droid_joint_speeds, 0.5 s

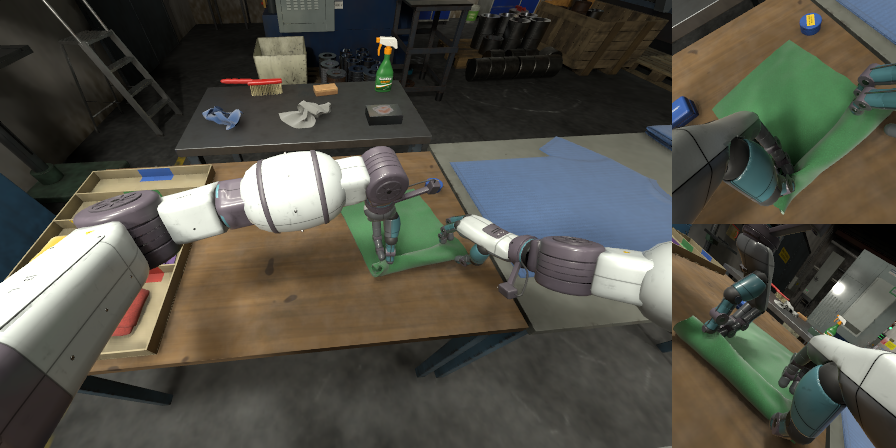R joints 47 90 -57 132 4 -29 72, 548 -353 852, 29 4 -96, 90 33 29, 41, tips 21 28 153, 30 88 155, 6 89 155. L joints 92 15 -83 103 64 -89 86, 548 -177 849, -55 -9 -83, -84 4 54, 0, tips 23 -45 154, 31 -66 154, 6 -64 153. Torso joints 454. Base. Head -6 50. Camera 205 -7 1406, 63 -6 -77, -10 -100 0

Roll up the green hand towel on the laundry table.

[-0.01, -0.05, -0.01, -0.06, 0.01, 0.02, -0.01, 0.58, -0.001, -0.010, 0.000, 0.000, 0.008, 0.000, 0.000, 0.008, 0.000, 0.00, 0.00, 0.00, 0.00, 0.00, 0.00, 0.00, 1.00, 0.000, 0.000, 0.000, 0.000, 0.000, 0.000, 0.000, 0.000, 0.000, 0.000, 0.000, 0.000, 0.000, 0.00, 0.00]
